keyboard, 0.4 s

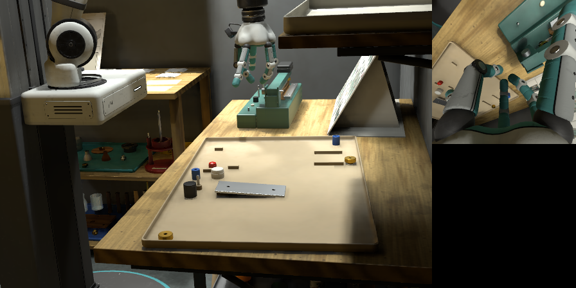R 93 291 1560, 3 100 0, 97 -3 -24, 17, tips 0 -17 145, 110 -36 132, 9 13 145, -10 14 145, -109 -35 133. Base. Camera 438, -2 29 96, 100 6 0

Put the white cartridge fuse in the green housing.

> a39 f14 s107 j1 z6 thumb 0 -8 4 index 4 -1 -3 middle 6 7 4 ring -5 7 4 little -3 -1 -3
